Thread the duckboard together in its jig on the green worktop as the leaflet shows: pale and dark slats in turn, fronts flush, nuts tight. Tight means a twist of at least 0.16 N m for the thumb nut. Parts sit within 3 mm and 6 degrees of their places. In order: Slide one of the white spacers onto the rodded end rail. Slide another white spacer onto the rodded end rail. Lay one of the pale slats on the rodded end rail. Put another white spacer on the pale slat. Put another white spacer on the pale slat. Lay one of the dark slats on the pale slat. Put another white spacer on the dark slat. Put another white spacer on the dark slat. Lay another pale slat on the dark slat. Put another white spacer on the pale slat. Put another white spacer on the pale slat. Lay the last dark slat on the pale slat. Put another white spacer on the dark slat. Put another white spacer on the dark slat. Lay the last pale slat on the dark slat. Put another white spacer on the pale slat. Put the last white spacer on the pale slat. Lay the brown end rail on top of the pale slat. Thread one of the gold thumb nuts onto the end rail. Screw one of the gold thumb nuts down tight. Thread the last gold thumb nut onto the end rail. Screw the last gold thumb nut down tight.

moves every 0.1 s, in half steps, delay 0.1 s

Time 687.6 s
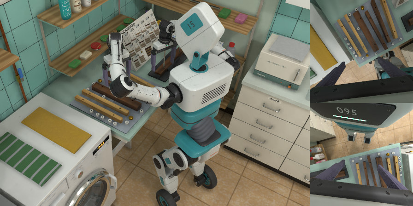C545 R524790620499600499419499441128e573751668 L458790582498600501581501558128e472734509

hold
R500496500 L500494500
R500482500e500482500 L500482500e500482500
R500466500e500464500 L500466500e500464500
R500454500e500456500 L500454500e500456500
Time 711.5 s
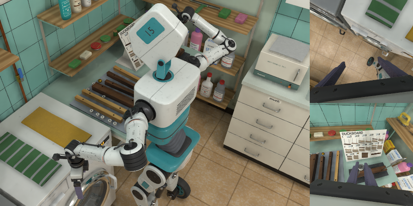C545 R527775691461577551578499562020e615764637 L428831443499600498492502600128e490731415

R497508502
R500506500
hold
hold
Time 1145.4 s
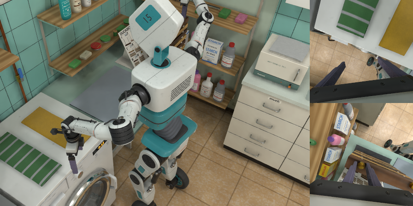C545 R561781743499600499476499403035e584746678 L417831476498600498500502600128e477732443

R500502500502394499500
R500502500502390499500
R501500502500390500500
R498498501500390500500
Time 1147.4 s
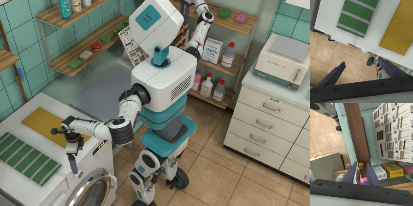C545 R559782740499600501431499572035e585745678 L417831476498600498500502600128e477732443

R499500498499436498500
R500502500499478498500
hold
R500500500500500500487
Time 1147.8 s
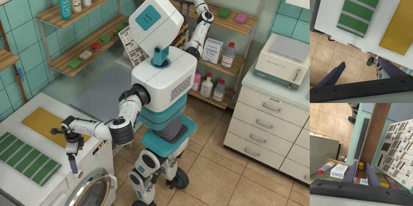C545 R560782740500600500409499540035e584745678 L417831476498600498500502600128e477732443

hold
hold
hold
R498500501501508502500
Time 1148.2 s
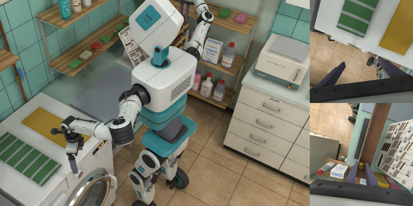C545 R560782740500600500408500540026e584745678 L417831476498600498500502600128e477732443

R500500500500548500500
R500498500500588500500
R500498500500606500500
R502498499500610500500
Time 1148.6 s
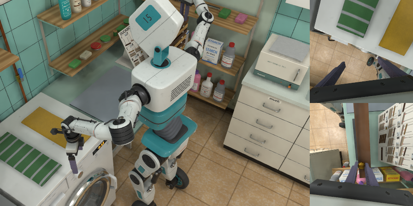C545 R559782740500600500435499576026e584745678 L417831476498600498500502600128e477732443

R502498499500610500500
R500500500500610500500e503496498
R500500500500610500500
R500500500500610500500
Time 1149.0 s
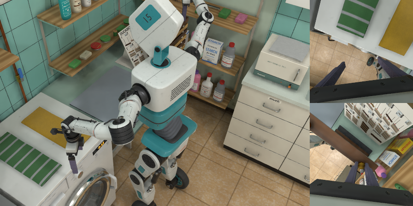C545 R558782741500600501503499600026e584745678 L417831476498600498500502600128e477731443

R500500500500610500500
R501500502500610500500
R501500502500610500500
R501500502500610500500
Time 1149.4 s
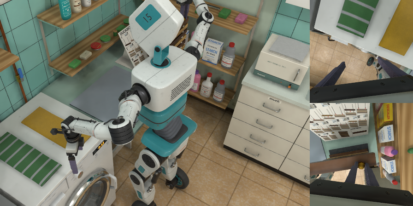C545 R557782742501600500582499557026e584746678 L417831476498600498500502600128e477731443

R500500500500610500500
R500500500502610499500e503496498
R500500500500610500500
R500500500500610500500
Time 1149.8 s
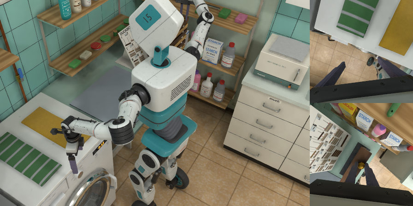C545 R558782743501600500597499477026e585746678 L417831476498600498500502600128e477731443

R500500500500610500500
R500500500500610500500
R500500500499610498500
R500500500500610500500
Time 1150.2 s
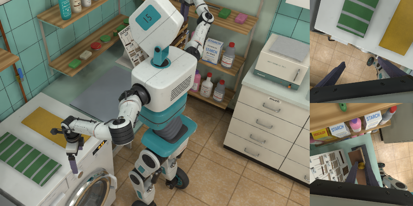C545 R560782744500600499548499412026e584746678 L417831476498600498500502600128e477732443

R500500500500610500500
R500500500500602500500e502496499
R500500500500564500500
hold
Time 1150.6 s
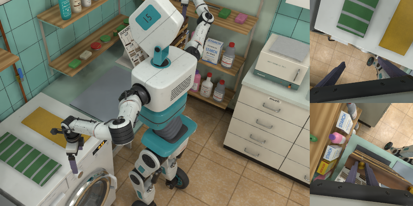C545 R561782743500600499479499402026e585746678 L417831476498600498500502600128e477731443

R500500500500504500500
hold
hold
R500500500500500500490
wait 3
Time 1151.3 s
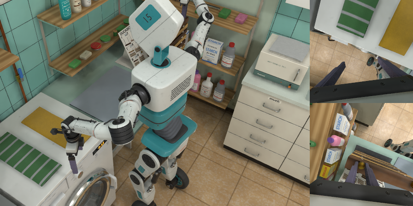C545 R561782743500600499469499405026e585746678 L417831476498600498500502600128e477731443

hold
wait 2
R500502500500504500500
R500502500500508500500
R500502500500508500500
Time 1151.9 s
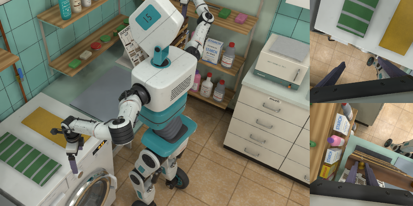C545 R561782743500600499469499405026e585746678 L417831476498600498500502600128e477731443

R500500500500508500500
R500500500500510500500
R500500500500510500500
R500500500500510500500
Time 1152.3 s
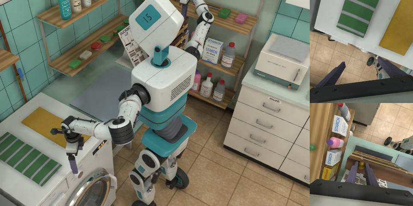C545 R561782743500600499463499407026e585746678 L417831476498600498500502600128e477731443

R500500500500508500500
hold
R500500500500502500500
hold
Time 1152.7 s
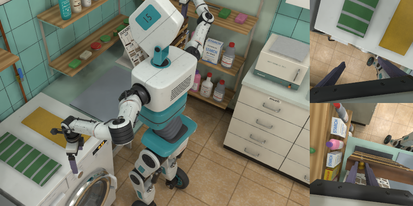C545 R561782742500600499456499410026e585746678 L417831476498600498500502600128e477731443

hold
R500500500500500500514
R500500500500500500510
hold
hold
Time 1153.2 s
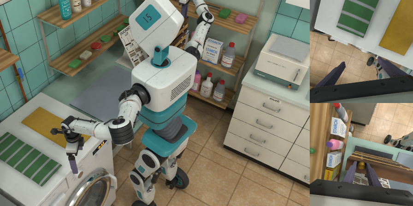C545 R561782742500600499456499410040e585746678 L417831476498600498500502600128e477731443

hold
R500498500
R500496500500476500500
R500498500500434500500
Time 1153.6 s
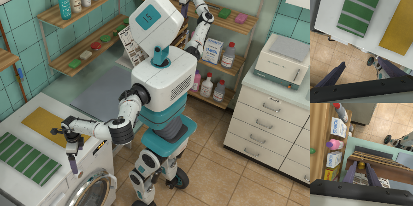C545 R561782742500600499456499410036e585746678 L417831476498600498500502600128e477731443

R500500500500406500500
R500500500500398500500
R500500500500396500500
R500500500500396500500
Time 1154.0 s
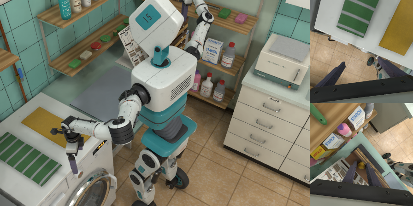C545 R560781743500600499526499404036e584746678 L417831476498600498500502600128e477731443

R500500500500396500500
R500500500500396500500e503494496
R500500500500396500500
R500498500500396500500
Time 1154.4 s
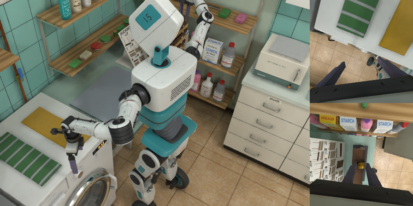C545 R559781744501600499587499451036e584746678 L417831476498600498500502600128e477731443

R500500500500396500500
R501502502500396500500
R503500501500396500500
R500500500501396502500
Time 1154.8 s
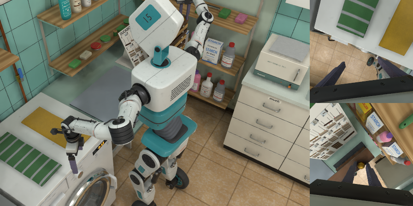C545 R558781743501600500598499519036e584745678 L417831476498600498500502600128e477731443

R500500500501396502500
R500500500500396500500
R498500501500396500500
R498500501500396500500e499492498
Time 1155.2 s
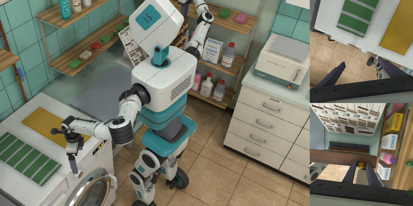C545 R558781741500600501547499588036e584746678 L417831476498600498500502600128e477731443

R500500500500396500500
R500498500500396500500
R500498500500396500500
R500500500500396500500
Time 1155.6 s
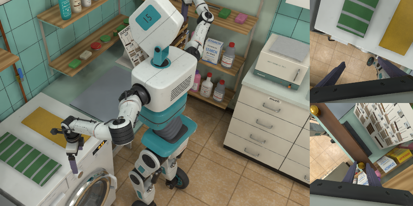C545 R558781740500600501470499595036e584745678 L417831476498600498500502600128e477732443

R500500500500420500500
R500500500500462500500
hold
hold
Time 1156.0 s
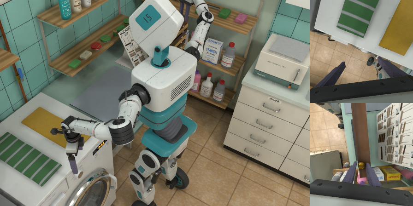C545 R559781740499600501430499572036e584745678 L417831476498600498500502600128e477732443

R502500499500500500487
hold
R500500500
hold
R500500500500514500500
